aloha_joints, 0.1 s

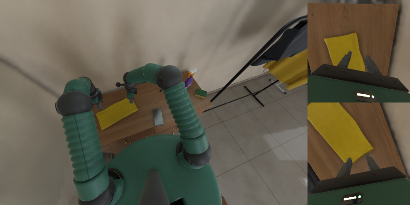R joints -5 49 22 86 -16 41 -47, 559 8 96, 9 13 -99, 98 -21 6, 50. L joints -10 51 -20 80 16 51 65, 582 236 97, 0 5 -100, 98 -20 -1, 53. Torso joints 717. Base. Head -20 62. Camera 96 -21 826, 45 -16 -88, -34 -94 0
[-0.171, 0.894, -0.342, 1.402, 0.272, 0.890, 1.142, 0.48, -0.091, 0.862, 0.378, 1.495, -0.286, 0.710, -0.827, 0.46, 0.717, 0.000, 0.000, 0.000, -0.342, 1.074]

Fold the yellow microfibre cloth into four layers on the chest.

[-0.224, 0.894, -0.325, 1.387, 0.220, 0.889, 1.085, 0.43, -0.060, 0.777, 0.369, 1.663, -0.230, 0.572, -0.719, 0.43, 0.717, 0.000, 0.000, 0.000, -0.342, 1.074]
